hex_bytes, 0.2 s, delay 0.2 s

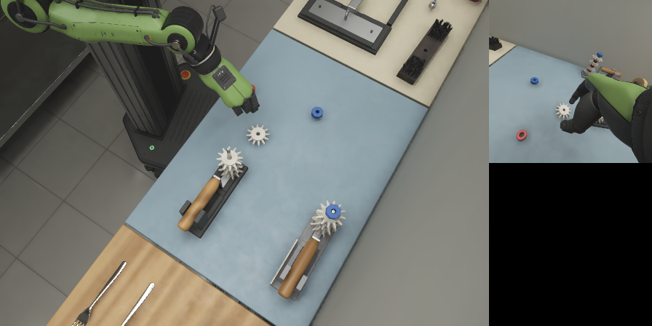R -14 804 463, 15 98 14, 67 1 -74, 25, tips 15 19 124, 15 75 125, 6 44 74, -10 40 66. Base. Camera 916, -1 93 36, 100 1 0

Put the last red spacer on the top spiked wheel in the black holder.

90075998381F805747BA9800800800800800800800800800800800800800800800
